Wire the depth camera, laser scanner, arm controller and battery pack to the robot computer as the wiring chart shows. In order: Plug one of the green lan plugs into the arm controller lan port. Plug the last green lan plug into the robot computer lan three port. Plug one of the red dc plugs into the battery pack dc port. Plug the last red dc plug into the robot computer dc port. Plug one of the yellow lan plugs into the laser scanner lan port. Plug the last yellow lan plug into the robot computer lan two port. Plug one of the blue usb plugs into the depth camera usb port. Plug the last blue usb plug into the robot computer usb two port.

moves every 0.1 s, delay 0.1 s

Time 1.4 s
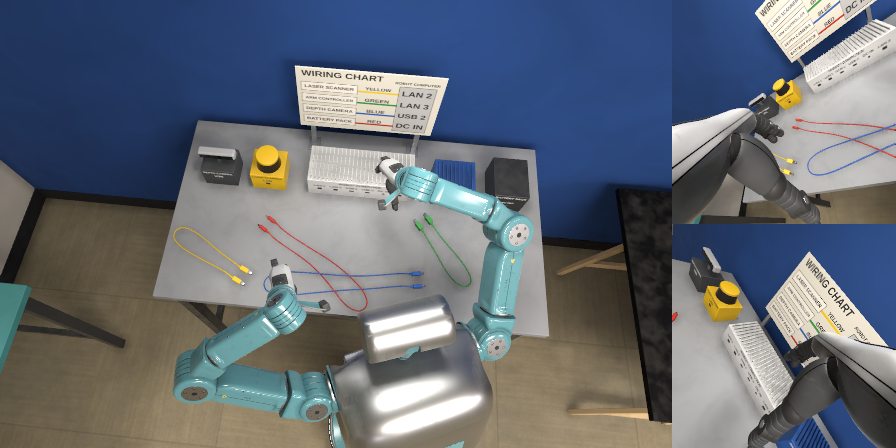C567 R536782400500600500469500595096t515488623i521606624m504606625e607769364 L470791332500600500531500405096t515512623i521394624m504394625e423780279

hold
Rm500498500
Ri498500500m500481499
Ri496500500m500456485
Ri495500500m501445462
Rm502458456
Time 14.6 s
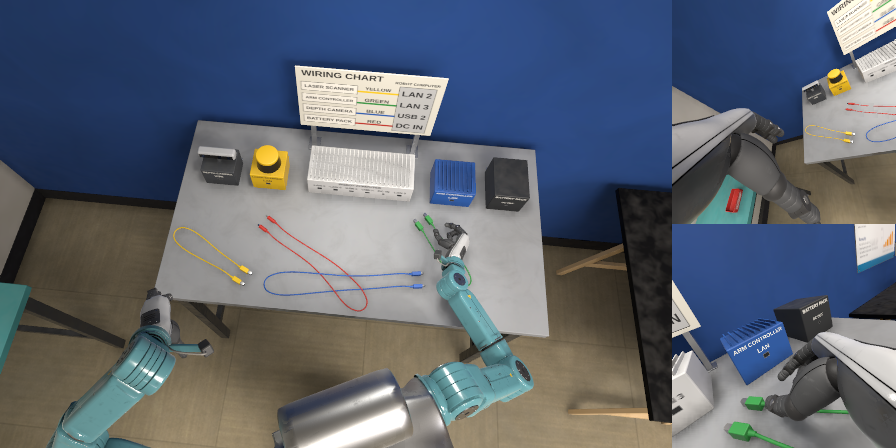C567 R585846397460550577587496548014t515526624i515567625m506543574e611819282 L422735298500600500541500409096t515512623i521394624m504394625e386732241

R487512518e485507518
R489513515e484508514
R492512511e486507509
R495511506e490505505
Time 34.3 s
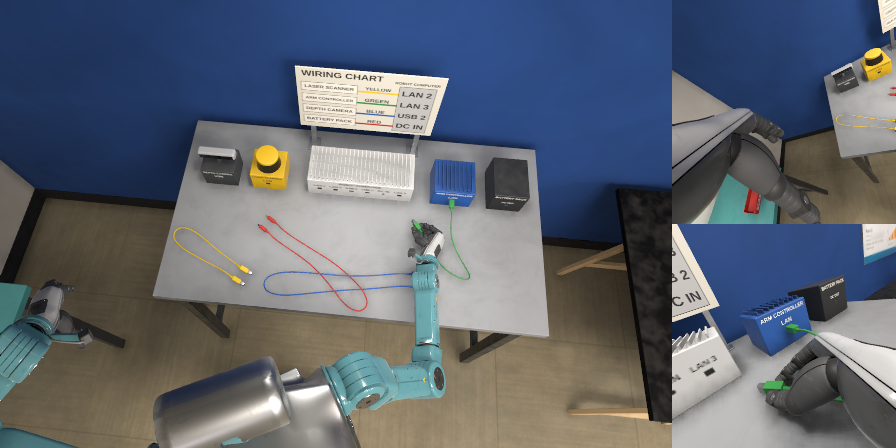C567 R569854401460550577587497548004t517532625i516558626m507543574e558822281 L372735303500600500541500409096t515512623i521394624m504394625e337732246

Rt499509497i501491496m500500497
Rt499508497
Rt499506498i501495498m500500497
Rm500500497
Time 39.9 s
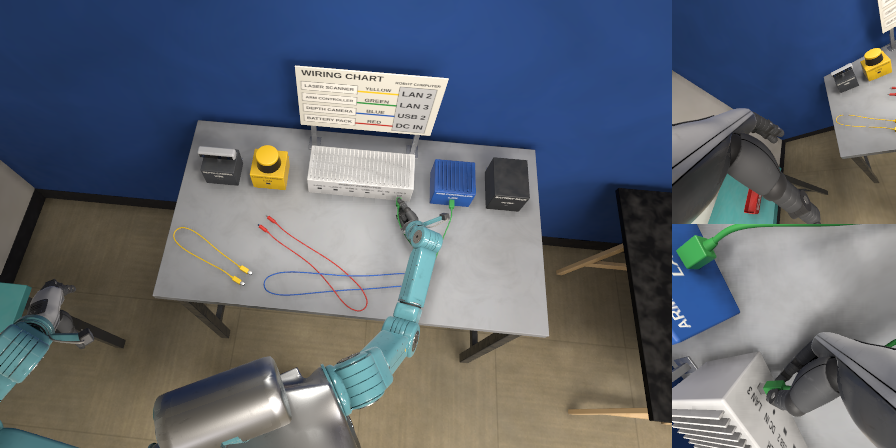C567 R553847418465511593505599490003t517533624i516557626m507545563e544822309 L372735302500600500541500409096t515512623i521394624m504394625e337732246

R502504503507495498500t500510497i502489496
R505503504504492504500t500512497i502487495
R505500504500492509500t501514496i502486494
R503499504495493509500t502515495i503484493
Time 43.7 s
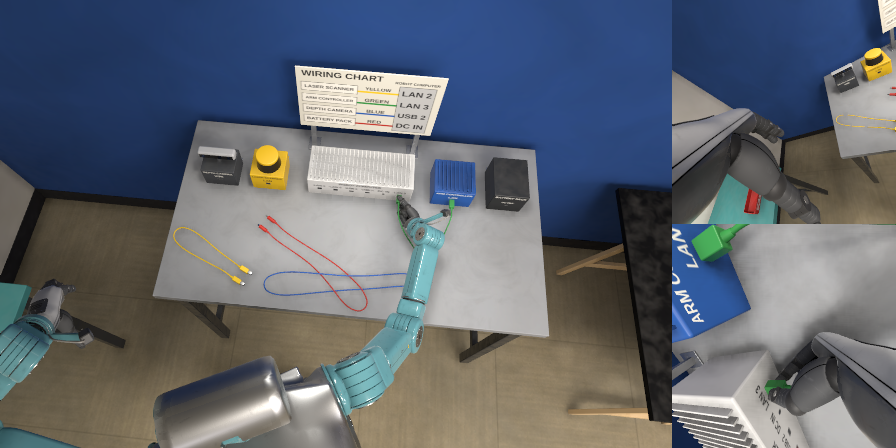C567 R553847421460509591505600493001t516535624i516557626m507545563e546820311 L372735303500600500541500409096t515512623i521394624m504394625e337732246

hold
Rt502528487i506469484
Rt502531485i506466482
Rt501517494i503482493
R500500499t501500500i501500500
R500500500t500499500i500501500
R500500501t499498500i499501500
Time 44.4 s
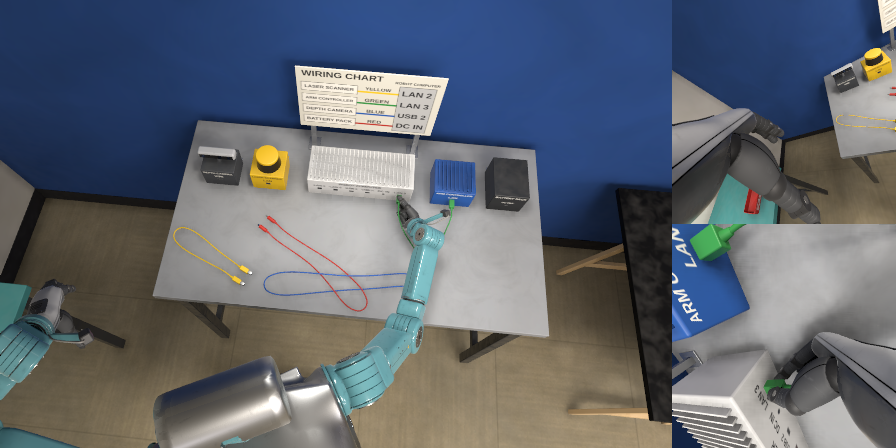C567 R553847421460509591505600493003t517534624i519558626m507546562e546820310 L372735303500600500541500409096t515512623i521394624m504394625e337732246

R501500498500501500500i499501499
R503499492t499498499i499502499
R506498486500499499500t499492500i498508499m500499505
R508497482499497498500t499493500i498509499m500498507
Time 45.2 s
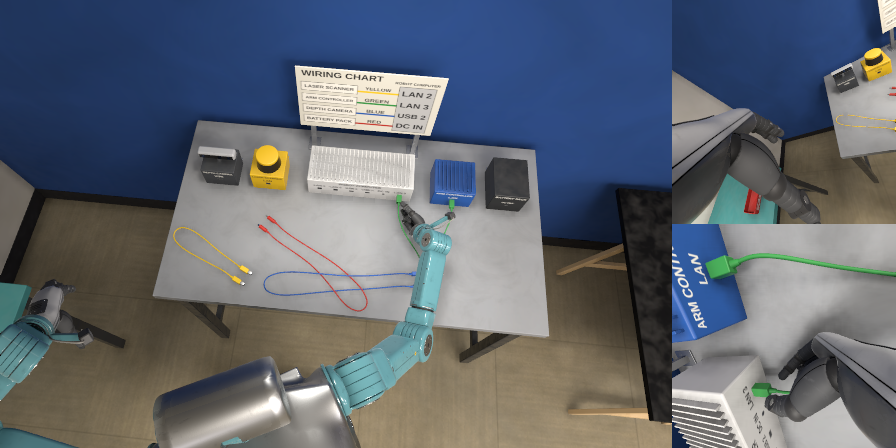C567 R556844413450517585518598491015t515526624i515569625m506544570e553818305 L372735302500600500541500409096t515512623i521394624m504394625e337732246

R484485496498473477500m500500502
R475484496499473477500
R466484496502473478500m500500502
R457484496504473479500
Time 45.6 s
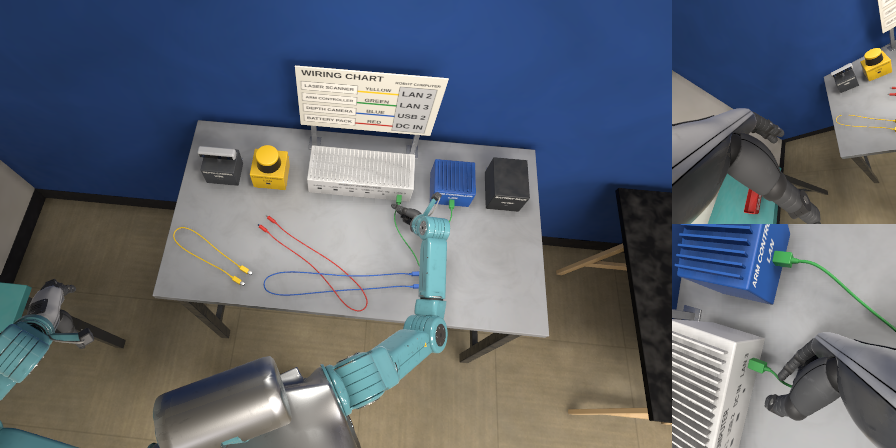C567 R549839410432540561551586500014t515526625i515568625m506543573e560811309 L372735303500600500541500409096t515512623i521394624m504394625e337732246

R450486497505472479500
R443487497507472480500
R437489497508473482500
R434491496509473483500
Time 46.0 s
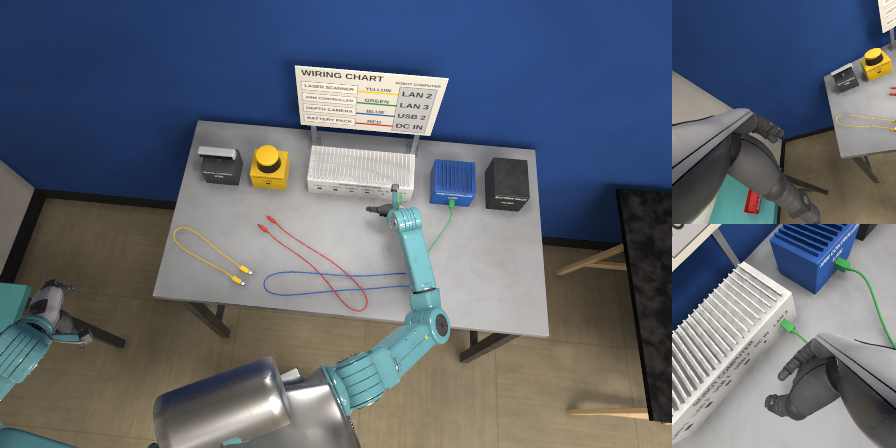C567 R528834408428559536569566531014t515526625i515567625m506543574e560808313 L372735303500600500541500409096t515512623i521394624m504394625e337732246

R433493497510473485500
R432495497511474486500
R432496496512475488500
R432496496513474489500e476503517
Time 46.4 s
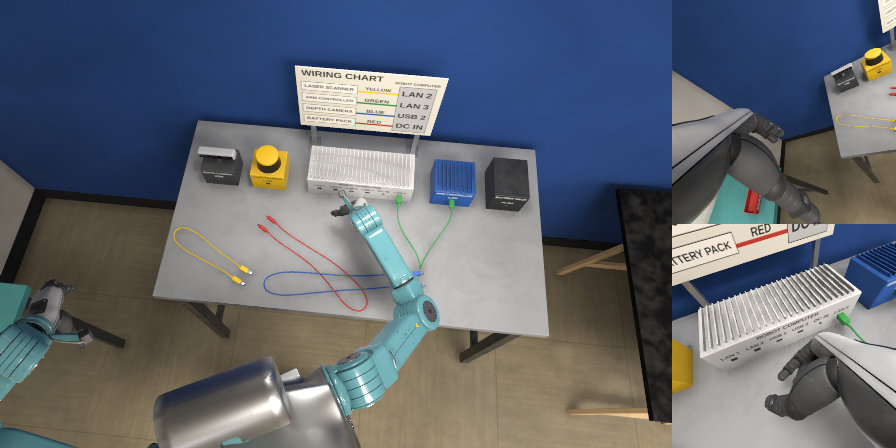C567 R500832406433572518564543564014t515526625i515567625m506543574e552808320 L372735303500600500541500409096t515512623i521394624m504394625e337732246

R433497496514473489500
R436498496515472489500
R444499496515473491500
R456499497513476493500
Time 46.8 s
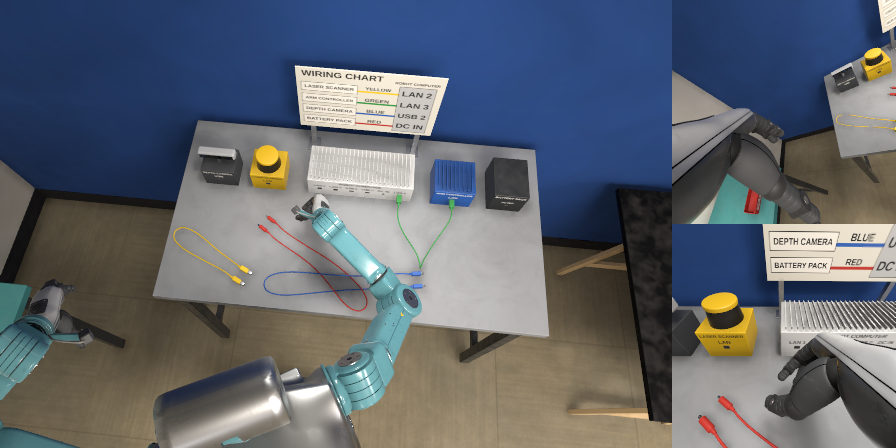C567 R473831404441580509538518591014t515526625i515567625m506543574e541810327 L372735303500600500541500409096t515512623i521394624m504394625e337732246

R469499498510481496500
R479499499507488498500
R487499499504494499500
R494500499501498500500
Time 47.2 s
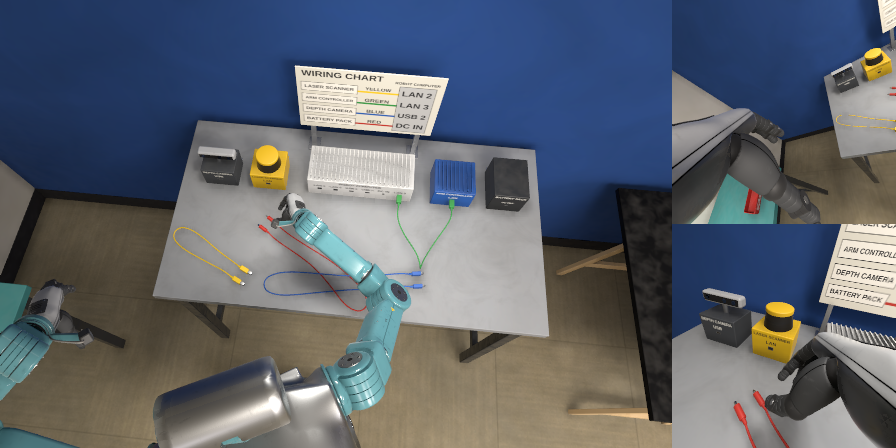C567 R458830403446584506512501599014t515526625i515567625m506543574e536810329 L372735303500600500541500409096t515512623i521394624m504394625e337732246

hold
hold
hold
Rt500496501i499505501
Rt500485502i499518502
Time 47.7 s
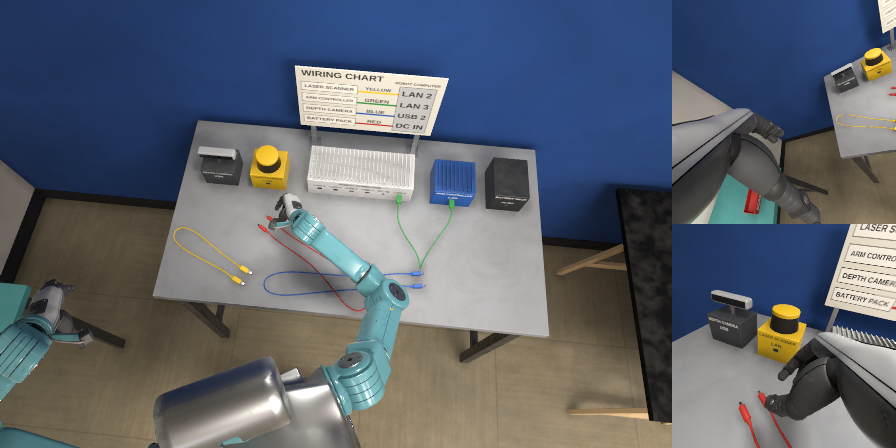C567 R457830402446584505510500599014t515526625i515567625m506543574e535810329 L372735303500600500541500409096t515512623i521394624m504394625e337732246

Rt500471501i500530500
Rt500467498i500531497
Rt500475496i501521496
Rt500487497
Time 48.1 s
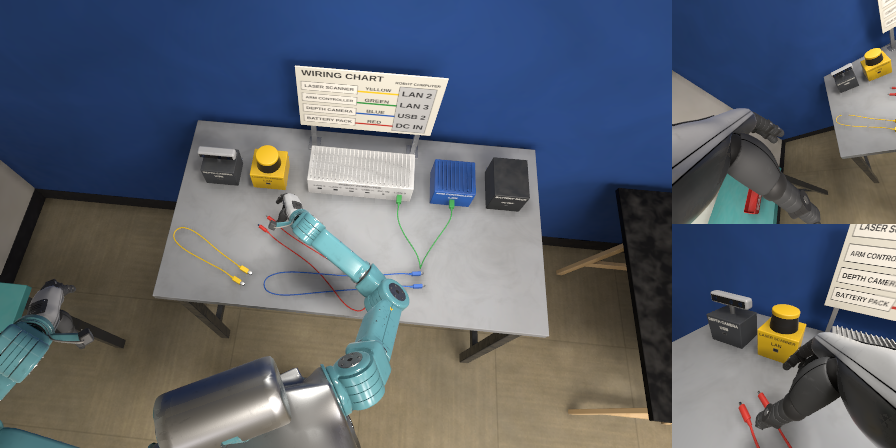C567 R457830402446584506510500599054t515500626i515596626m506543574e535810329 L372735303500600500541500409096t515512623i521394624m504394625e337732246

hold
Ri500501500
hold
R500501500t500509501i500488502
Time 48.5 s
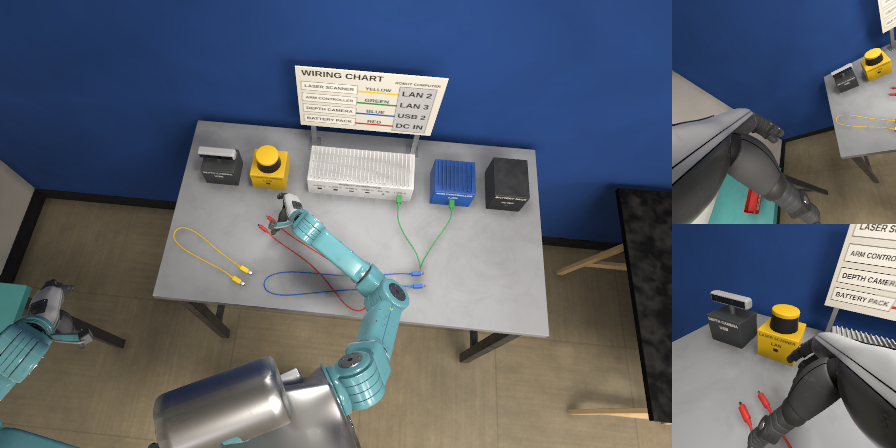C567 R457830402446584506510500599072t515488623i515606623m506543574e535810329 L372735303500600500541500409096t515512623i521394624m504394625e337732246

R500503500t500514501i500483500
R500505500t500515499i500485497
R500508499t500512494i500489489
R500511499t500511488i501488484
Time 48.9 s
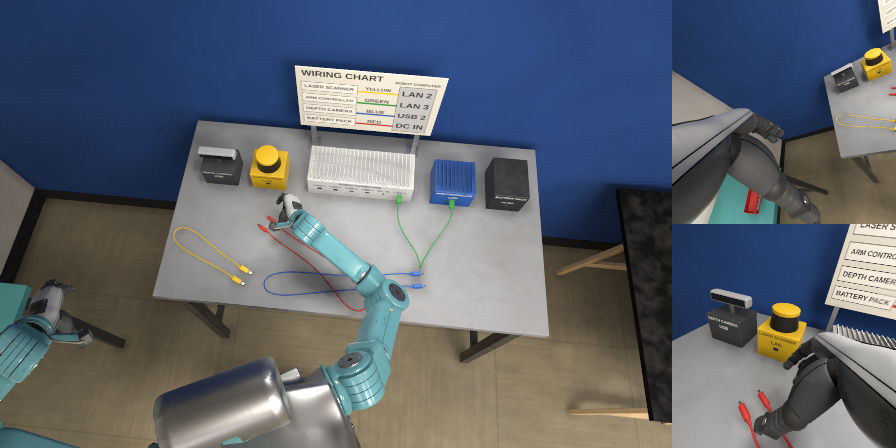C567 R457832402446584506510500599048t515503623i515588623m506543574e535810329 L372735303500600500541500409096t515512623i521394624m504394625e337732246

R500513499t501511485i501489487
R500513500t501510488i501490493
R500514500t501512493i501490498
R500514499500499500500t501510497i501495499
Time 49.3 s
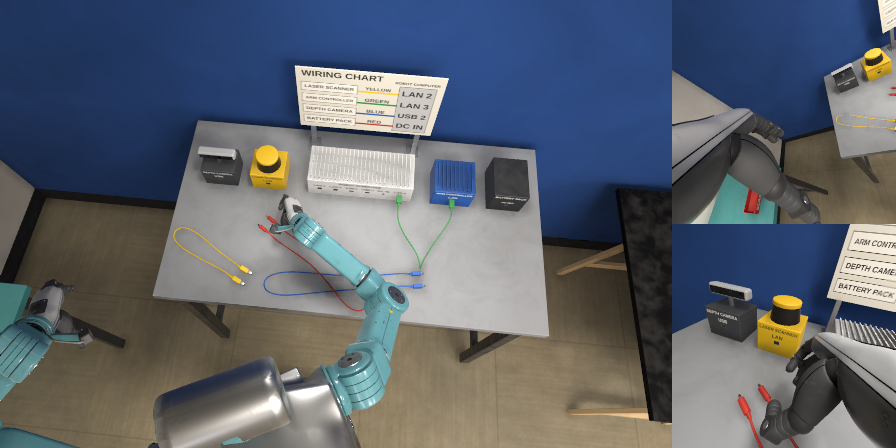C567 R457837402446584505510500599027t516517608i517574608m506543574e535812328 L372735303500600500541500409096t515512623i521394624m504394625e337732246

R500514499t500505499i500495500
R500513500t500501500i500498500
R500513500
R500513499t500502500
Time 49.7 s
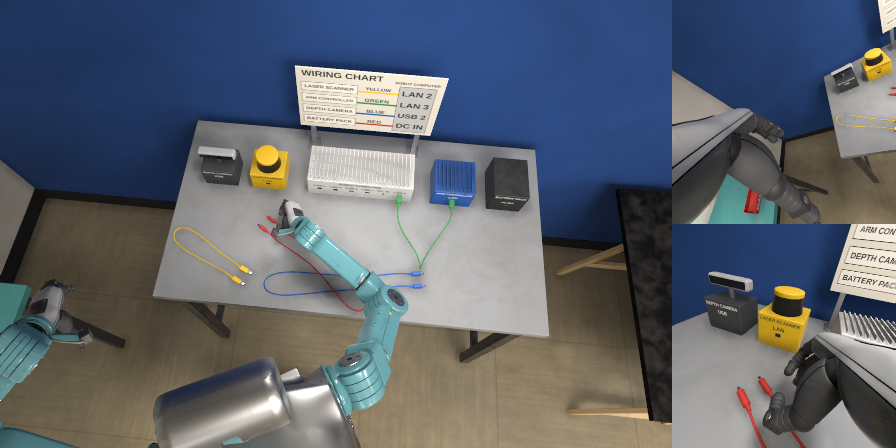C567 R457843402446584505509500600017t517524607i517568608m506543574e535814326 L372735303500600500541500409096t515512623i521394624m504394625e337732246

R500512499t500500499i500498500e501501498
R500509500t500503499i501495499m500500499
R501506501t500501500i500499500m500500501
R500504500t501502500i500501500
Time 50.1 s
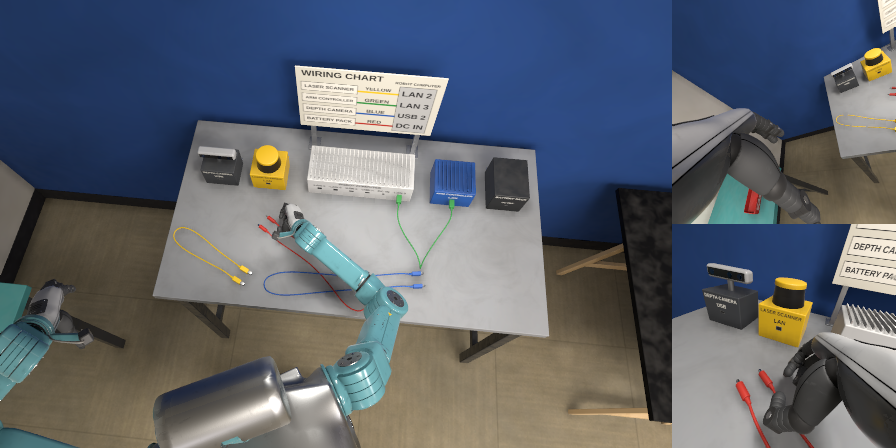C567 R457847402446584505509500600014t517525606i518565607m506543574e535814325 L372735303500600500541500409096t515512623i521394624m504394625e337732246

R500502500m500500501
hold
hold
R495504504
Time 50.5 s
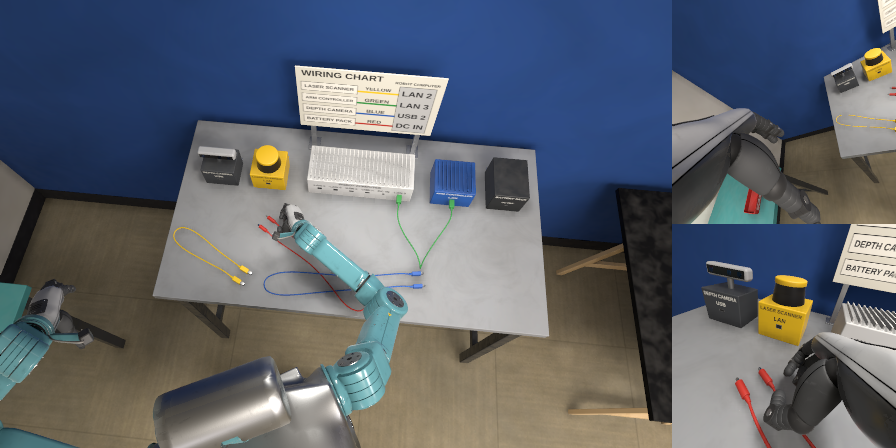C567 R457848402446584505509500600013t518527606i517567608m506543575e535815325 L372735303500600500541500409096t515512623i521394624m504394625e337732246

R489509509
R485513512
R486515511
R489515509
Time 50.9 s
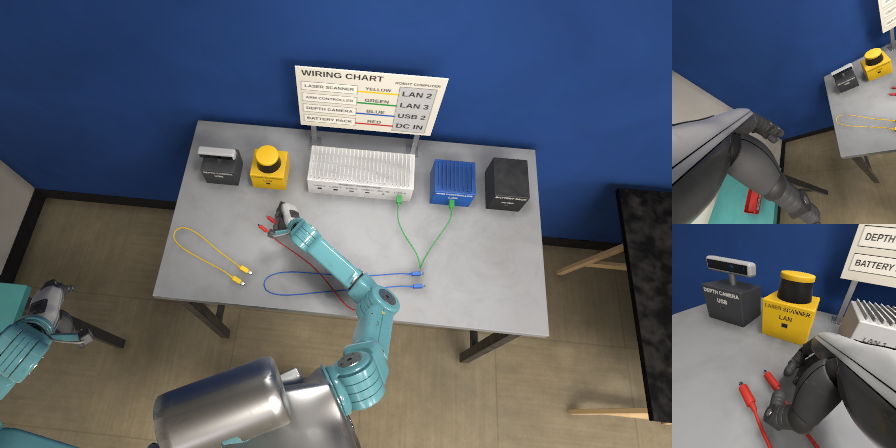C567 R452852405446584505509500600013t518527606i517567608m506543575e529815326 L372735303500600500541500409096t515512623i521394624m504394625e337732246

R492514506
R495510504
R497508502
hold
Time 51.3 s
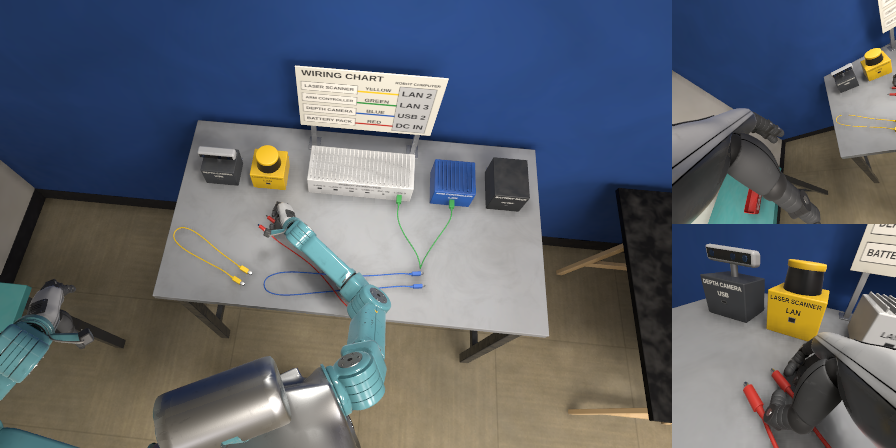C567 R449857408446584505509500600013t518527606i517567608m506543575e524816327 L372735303500600500541500409096t515512623i521394624m504394625e337732246

hold
hold
Rt500502500i500498500
Rt500505500i500496500
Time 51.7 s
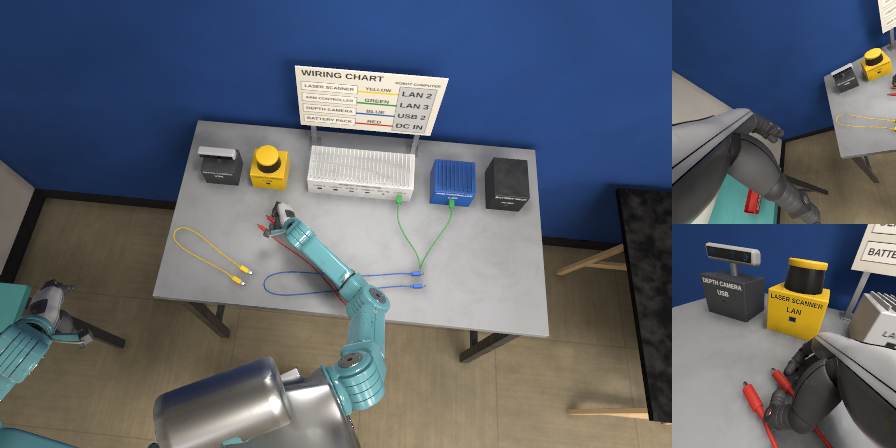C567 R449858408446584505509500600013t518527606i518567607m506543575e523816327 L372735303500600500541500409096t515512623i521394624m504394625e337732246

hold
Ri501496500
Ri501496500
Rt500502500i501496500
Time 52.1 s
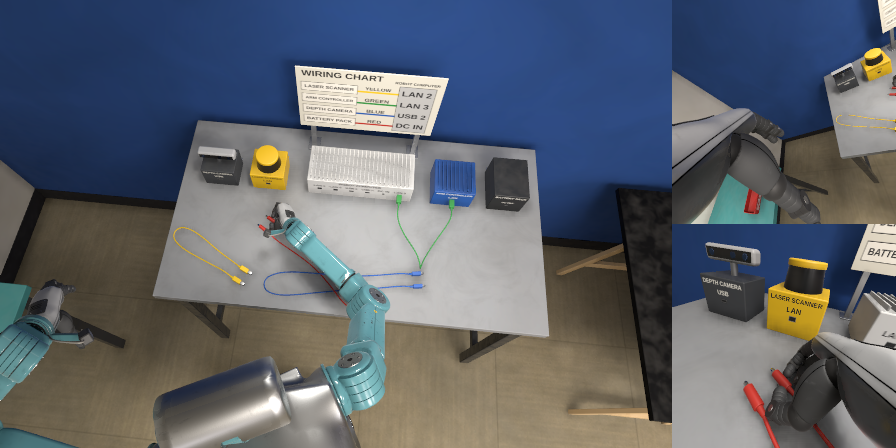C567 R449858408446584505509500600006t518531606i518562607m506543575e523816327 L372735303500600500541500409096t515512623i521394624m504394625e337732246

Ri500496501
Rt499503500i500496500
Rt500499500i499500500
Rt500501499i500498498m500500498
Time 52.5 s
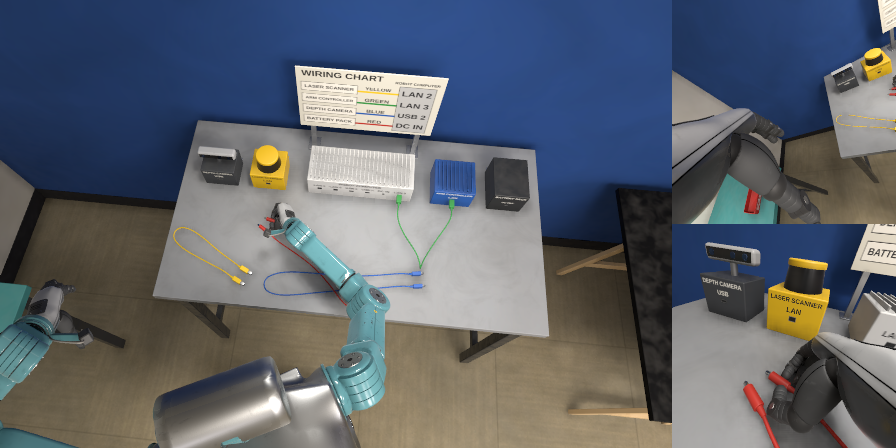C567 R449858408446584505509500600003t518533606i518559608m506543575e523816327 L372735303500600500541500409096t515512623i521394624m504394625e337732246

Rt501503498i501497498m500500497
Rt500504498m500500497
Rt500504499m500500497
R499496500t500501500i500498500m500500497
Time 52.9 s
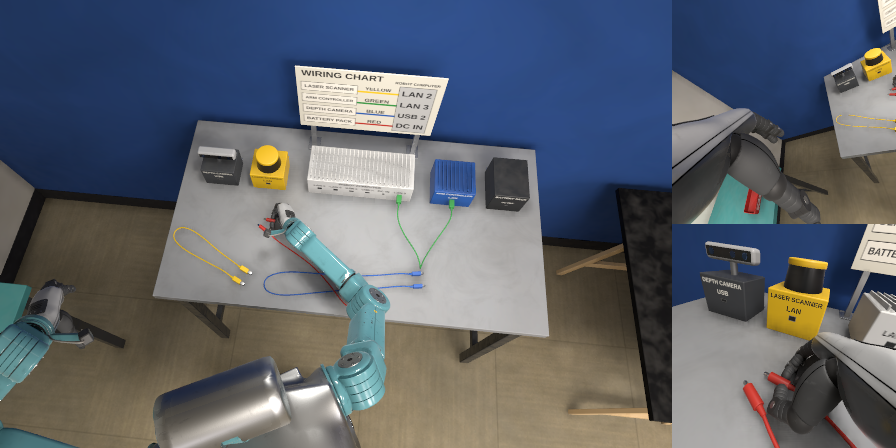C567 R449858408446584505509500600002t518534605i519558607m507543572e523816327 L372735303500600500541500409096t515512623i521394624m504394625e337732246

R499491500500501500500i500499500m500500497
R500486501500507500500m500500497
R500484500500515500500t500501500i500498499
R500484499501519500500i500497499
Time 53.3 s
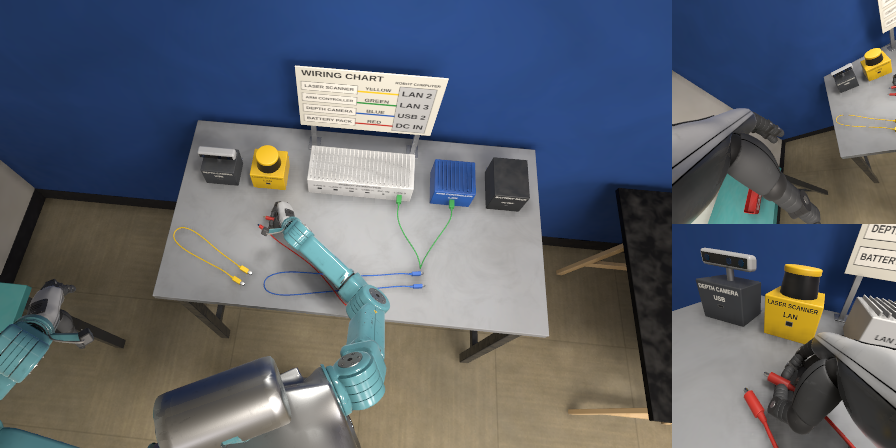C567 R449854408446584508516500599002t518534606i519558608m507543568e523816327 L372735303500600500541500409096t515512623i521394624m504394625e337732246

R500485500501520500500t500502500m500501499
R499487500500520500500t500503499i500496499e482503498
R499489500500520500500i501496498m500501498e480502499
R499491499500520499500m500500498e478502499
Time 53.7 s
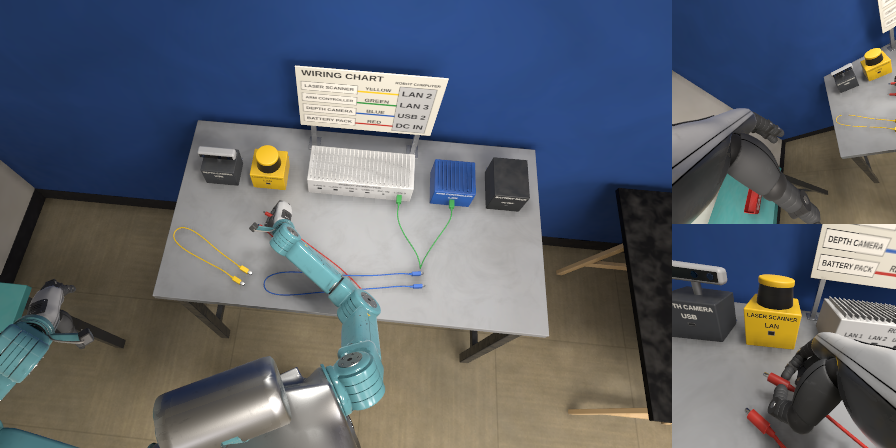C567 R449848408451584524544500590002t518534606i518557608m507544567e517819325 L372735303500600500541500409096t515512623i521394624m504394625e337732246

R499494499500519499500m500500498e477501499
R499497500500513500500t501504498m500500498
Rt501502499i500498499
Ri500499499m500500501
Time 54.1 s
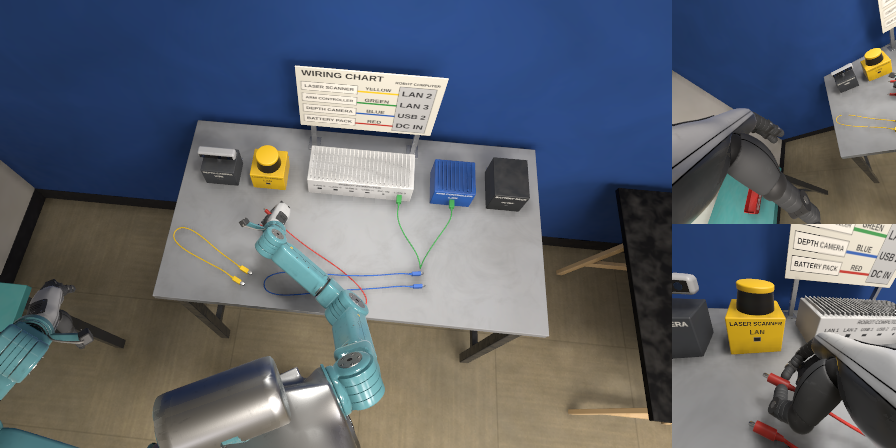C567 R449846409457584534562500578002t518534606i519557607m507544564e509819324 L372735303500600500541500409096t515512623i521394624m504394625e337732246

R500500500500500499500m500500502
R500500500m500500503
hold
B499497500
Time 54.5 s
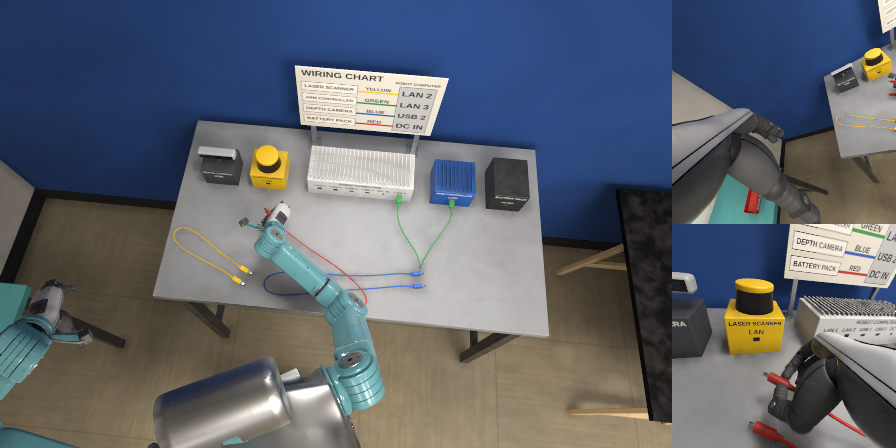C567 R449846409458584534563500578002t518534606i518558607m507544566e508819324 L372735303500600500541500409096t515512623i521394624m504394625e337732246

B495490500
B489479500
B483468500
B477458500
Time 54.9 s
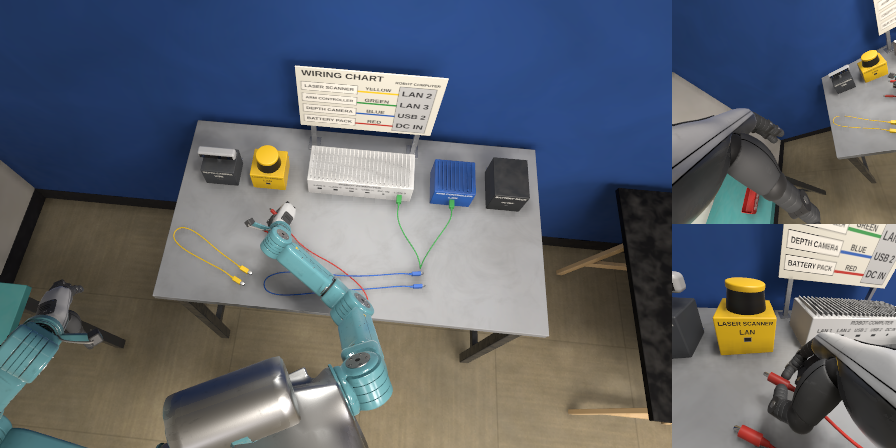C567 R456846408458584534563499578002t518534606i518558607m507544567e513819324 L378735302500600500541500409096t515512623i521394624m504394625e342732245

B474451500
B471447500
B470445500
B471446500
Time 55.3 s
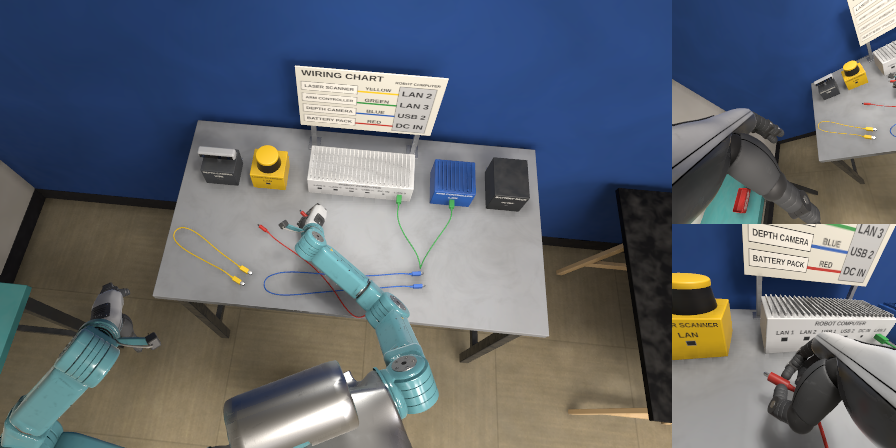C567 R481846407458584534563500578002t518534606i518558607m507544567e536819323 L403735301500600500541500409096t515512623i521394624m504394625e365732244

B473450499
B476456499
B481464500
B486474500
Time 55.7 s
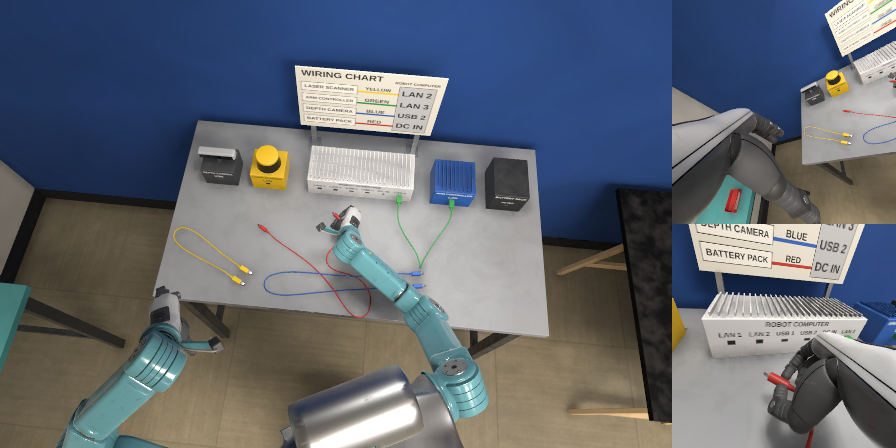C567 R506846405458584534563500578002t518534606i518558607m507544567e562819321 L428735299500600500541500409096t515512623i521394624m504394625e390732242

B492485500
hold
hold
hold
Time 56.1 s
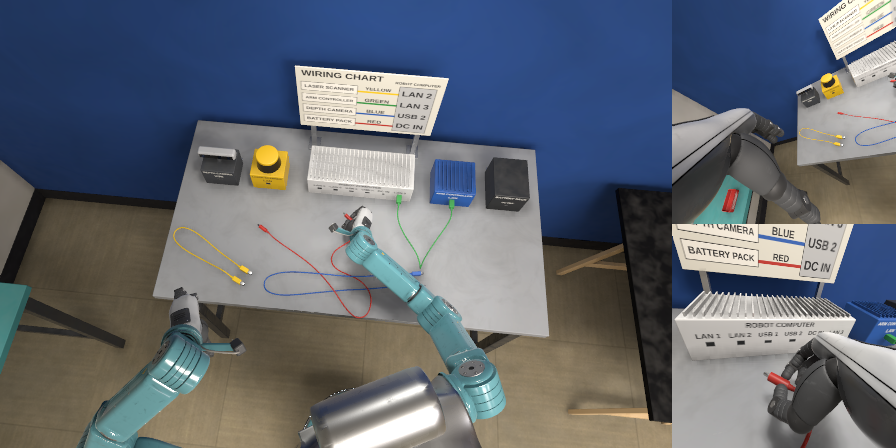C567 R512846405458584534563500578002t518534606i518558607m507544567e571819320 L434735299500600500541500409096t515512623i521394624m504394625e399732242

hold
hold
hold
hold
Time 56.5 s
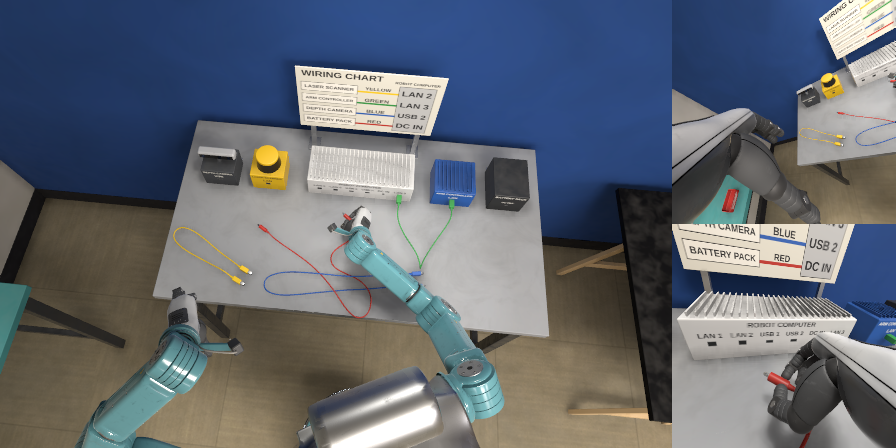C567 R511846405458584534563500578002t518534606i518558607m507544567e570819320 L433735299500600500541500409096t515512623i521394624m504394625e398732242

hold
hold
R509495500499503501500i500497499m500499501
R519489499499505501500t500504499i501495498m500499500
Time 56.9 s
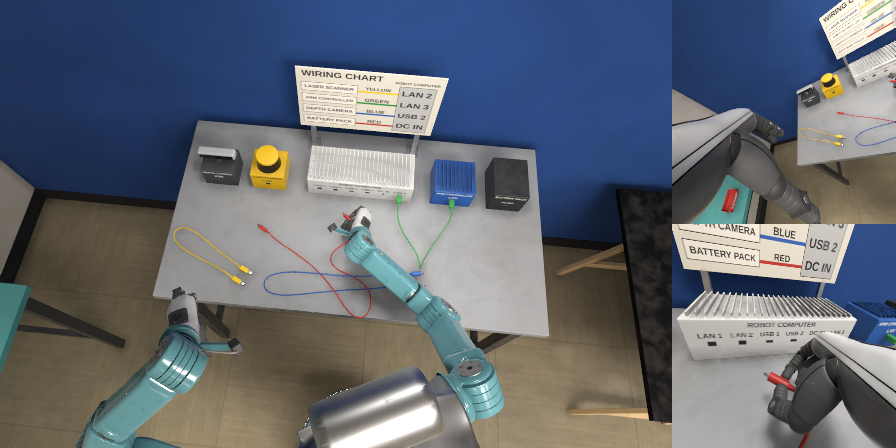C567 R512846405458584534563500578002t518534606i518558607m507544567e570819320 L433735299500600500541500409096t515512623i521394624m504394625e399732242

R532486498499507501500t500505498i501494497m500500498
R543486496498509502500i501494497
R553486495498510502500t501506498i501494497m500501497
R559488493498510502500t501508497i501493496e538502492
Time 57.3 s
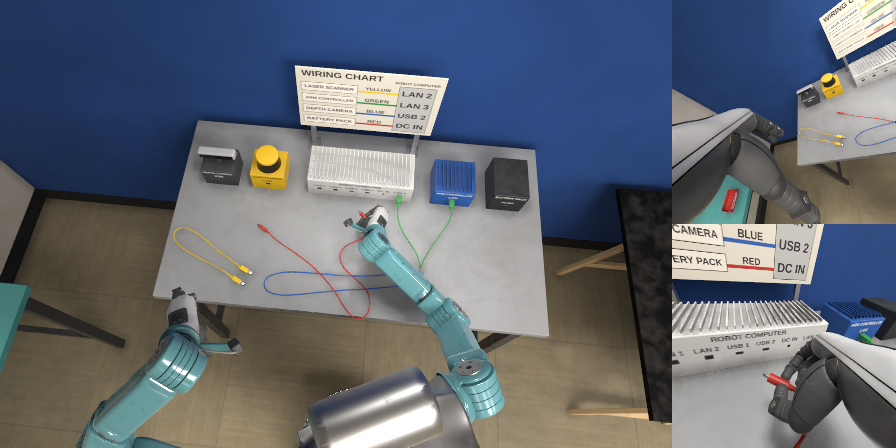C567 R527840404460584537571503570001t517535606i519557607m507544565e577820319 L433735299500600500541500409096t515512623i521394624m504394625e399732242

R561491493498509502500t502509496i502492496m500501498e541500490
R562493493498509502500t502510496i502490495e540499488
R562495493498509502500t502511495i502489494e539498486
R562496493498509502500t501507497i501492496e538496484
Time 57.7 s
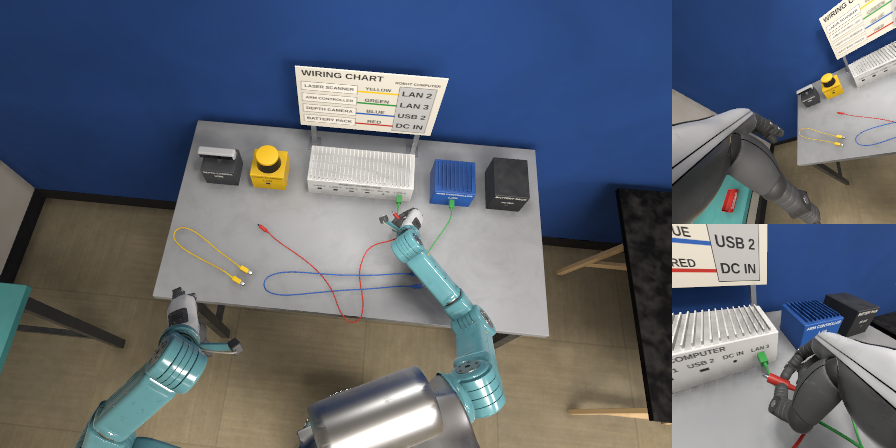C567 R552836401462583540580507560001t518535606i519557608m507545563e593821315 L433735299500600500541500409096t515512623i521394624m504394625e399732242

R562498493498508502500t501504498i501494497e536495482
R562499494499508502500e535494481
R562501494499509502500e532493480
R562503495499510502500t501505498e528492480
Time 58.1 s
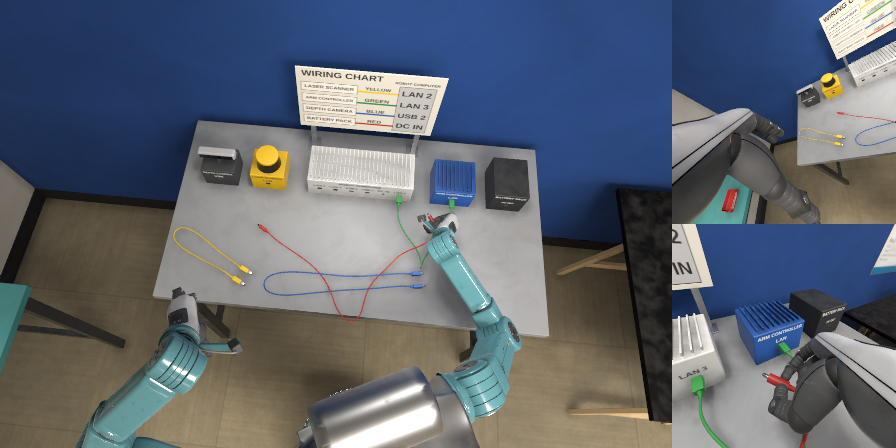C567 R578835398464583543586511550001t518535606i518557608m507545563e609819307 L433735299500600500541500409096t515512623i521394624m504394625e399732242

R563505496498510502500
R563506496498510502500
R562508498499511502500
R561511500499512503500
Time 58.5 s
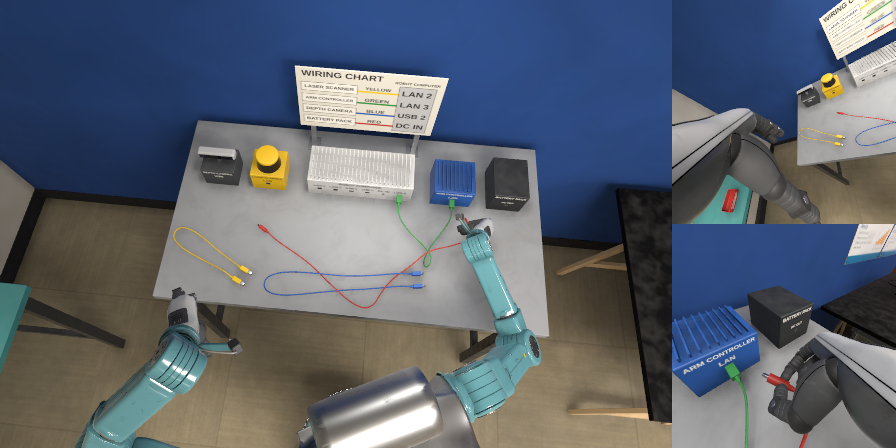C567 R605837396468583546592515537001t518535606i518557608m507545563e619816299 L433735299500600500541500409096t515512623i521394624m504394625e399732242

R560514503499514504500e508496496
R557517507499517504500e504495504
R546518512499518504500t501507497i501494496
R533517516499517504500t501508496i502492495
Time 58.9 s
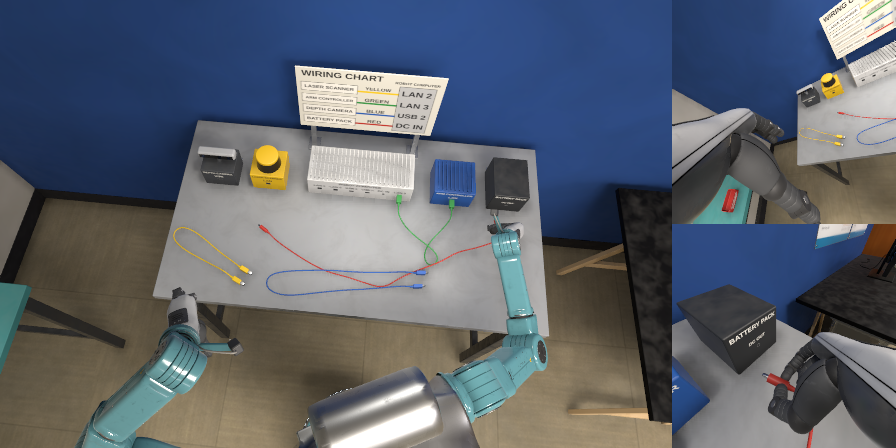C567 R629844398473582551596522516001t518535606i518557608m507545563e623814297 L433735299500600500541500409096t515512623i521394624m504394625e399732242

R520514518499512503500t501509496i502491494
R510510518500506501500t501510495i502490493
R504505515t502511495i502489493
R501502511500501500500t502512494
